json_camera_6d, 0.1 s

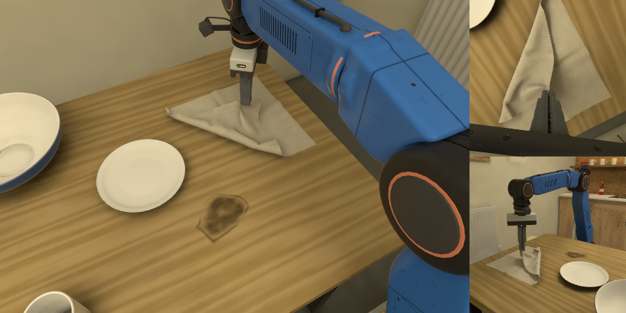R 28 -143 828, 1 59 81, 20 -79 58, 2. Camera 647, -2 -60 -80
{"arm": {"position": [0.028, -0.143, 0.828], "rotation": [-0.981, -0.149, 0.127, 0.195, -0.793, 0.577], "gripper": 0.002}}

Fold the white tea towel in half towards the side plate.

{"arm": {"position": [0.017, -0.142, 0.797], "rotation": [-0.938, -0.272, 0.216, 0.347, -0.755, 0.557], "gripper": 0.000}}
